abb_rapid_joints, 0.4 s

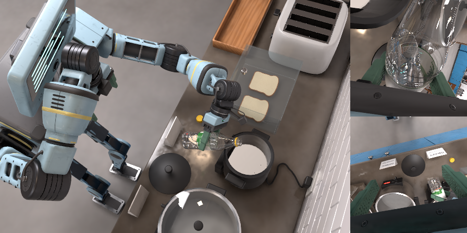R joints 144 8 -67 93 -53 112 -80, 299 10 472, 0 0 -100, 0 100 0, 110. L joints 81 26 -39 75 -86 88 24, 584 106 188, -4 -75 -66, -21 -64 74, 63. Torso joints 452. Camera 781 -331 1367, -26 37 -89, 90 42 -9
T_ROB_R: MoveAbsJ [144.3,7.5,-66.6,92.7,-52.9,111.9,-80.4], vmax, fine, tool0;
T_ROB_R: g_MoveTo 110.0;
T_ROB_L: MoveAbsJ [81.0,25.8,-39.5,75.0,-86.1,88.0,24.0], vmax, fine, tool0;
T_ROB_L: g_MoveTo 63.5;
Set_torso [451.8];

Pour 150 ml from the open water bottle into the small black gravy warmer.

T_ROB_L: MoveAbsJ [79.0,28.0,-39.5,80.7,-90.3,82.9,19.5], vmax, fine, tool0;
T_ROB_L: g_MoveTo 53.4;
